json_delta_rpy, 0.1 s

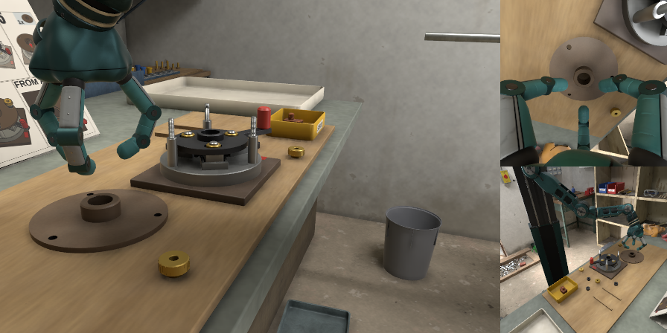R 425 442 82, 0 -1 -100, -97 -24 1, 51, tips 0 -35 140, 29 17 138, -29 17 138. Base. Camera 21 681 237, 58 -74 -34, -78 -62 2

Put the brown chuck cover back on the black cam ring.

{"arm": {"position": {"x": 0.0, "y": 0.4, "z": -6.7}, "rotation": {"roll": 0.0, "pitch": 0.0, "yaw": 0.2}, "grip": 0.29, "thumb": {"thumb_x": 0.0, "thumb_y": 2.1, "thumb_z": 1.0}, "index": {"index_x": -4.1, "index_y": -2.4, "index_z": -1.9}, "middle": {"middle_x": 4.1, "middle_y": -2.4, "middle_z": -1.9}}}
